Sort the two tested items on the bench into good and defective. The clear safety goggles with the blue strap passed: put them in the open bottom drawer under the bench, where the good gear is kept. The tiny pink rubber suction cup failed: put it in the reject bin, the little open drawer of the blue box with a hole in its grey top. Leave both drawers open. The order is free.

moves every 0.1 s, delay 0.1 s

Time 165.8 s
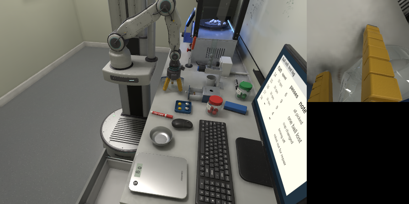C539 R535667491500600500418500557088e519541494

R499500499500500499460
R499500499500500499460
R499500499500500500460
R499499499500500500463
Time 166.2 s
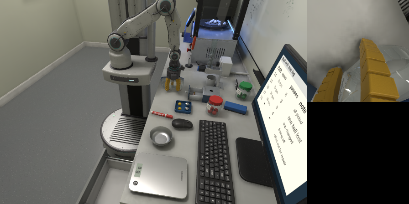C539 R535667491500600500418500557055e519541494

hold
R499500500
hold
hold
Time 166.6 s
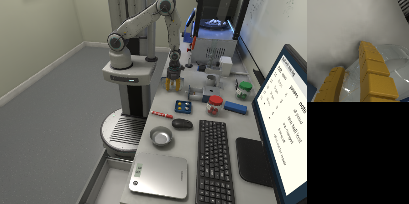C539 R535667491500600500418500557050e519541493

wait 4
R499499500
R499498500
R499495499
R499493499
R499491500
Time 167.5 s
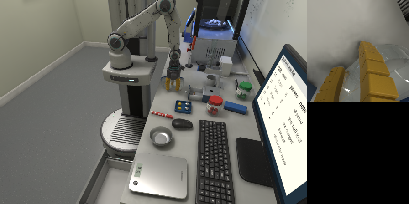C539 R535666491500600500418500557050e518540494

R499489500
R499487499
R499486499
R499486500
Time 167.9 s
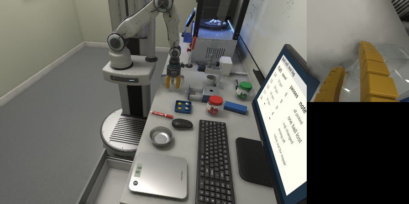C539 R535661491500600500418500557050e516536494

R500486500
R500487499
R499488499
R499491499
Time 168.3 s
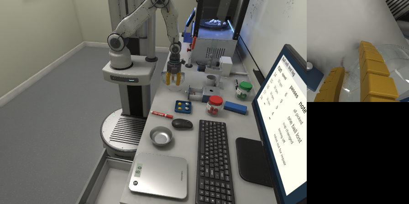C539 R535655491500600500418500557050e512532495

R499493499
R500495499
hold
hold
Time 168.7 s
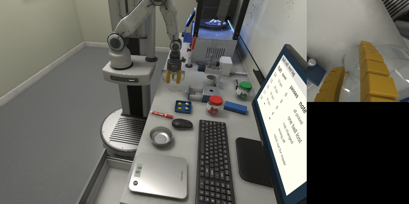C539 R535652491500600500418500557050e510530495

R499499500
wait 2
R499498498
R498496496
R497493493
